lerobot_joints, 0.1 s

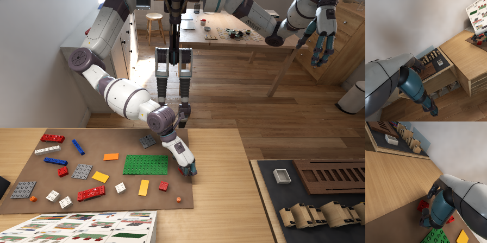R joints 69 28 -72 85 44 -49 24, 779 16 38, 4 3 -100, 82 56 5, 20, tips 24 30 133, 25 86 135, 9 55 93. L joints 8 59 44 127 71 -100 14, 455 544 411, 0 0 -100, -100 0 0, 119, tips 21 13 152, 30 -130 154, 6 -130 154. Torso joints 532. Base. Camera 1140 -51 748, -66 9 -74, 6 100 6
{"right_j1.pos": 69.4, "right_j2.pos": 27.8, "right_j3.pos": -72.2, "right_j4.pos": 84.7, "right_j5.pos": 44.1, "right_j6.pos": -49.5, "right_j7.pos": 24.5, "right_grip.pos": 17, "right_thumb_x.pos": 24.1, "right_thumb_y.pos": 30.0, "right_thumb_z.pos": 133.1, "right_index_x.pos": 25.2, "right_index_y.pos": 85.9, "right_index_z.pos": 135.4, "right_middle_x.pos": 8.7, "right_middle_y.pos": 54.6, "right_middle_z.pos": 93.0, "left_j1.pos": 8.3, "left_j2.pos": 59.3, "left_j3.pos": 44.5, "left_j4.pos": 127.0, "left_j5.pos": 70.5, "left_j6.pos": -100.1, "left_j7.pos": 13.6, "left_grip.pos": 100, "left_thumb_x.pos": 21.4, "left_thumb_y.pos": 13.5, "left_thumb_z.pos": 151.9, "left_index_x.pos": 29.9, "left_index_y.pos": -129.6, "left_index_z.pos": 153.6, "left_middle_x.pos": 5.7, "left_middle_y.pos": -130.1, "left_middle_z.pos": 154.5, "t1.pos": 531.8, "forward.pos": 0.0, "left.pos": 0.0, "turn_left.pos": 0.0}

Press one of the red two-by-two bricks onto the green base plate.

{"right_j1.pos": 69.4, "right_j2.pos": 27.8, "right_j3.pos": -72.2, "right_j4.pos": 84.6, "right_j5.pos": 44.0, "right_j6.pos": -49.4, "right_j7.pos": 24.5, "right_grip.pos": 17, "right_thumb_x.pos": 24.2, "right_thumb_y.pos": 30.1, "right_thumb_z.pos": 133.1, "right_index_x.pos": 25.1, "right_index_y.pos": 85.8, "right_index_z.pos": 135.4, "right_middle_x.pos": 8.7, "right_middle_y.pos": 54.5, "right_middle_z.pos": 93.0, "left_j1.pos": 8.3, "left_j2.pos": 59.3, "left_j3.pos": 44.5, "left_j4.pos": 127.0, "left_j5.pos": 70.5, "left_j6.pos": -100.1, "left_j7.pos": 13.6, "left_grip.pos": 100, "left_thumb_x.pos": 21.4, "left_thumb_y.pos": 13.5, "left_thumb_z.pos": 151.9, "left_index_x.pos": 29.9, "left_index_y.pos": -129.6, "left_index_z.pos": 153.6, "left_middle_x.pos": 5.7, "left_middle_y.pos": -130.1, "left_middle_z.pos": 154.5, "t1.pos": 531.8, "forward.pos": 0.1, "left.pos": 0.0, "turn_left.pos": 0.0}
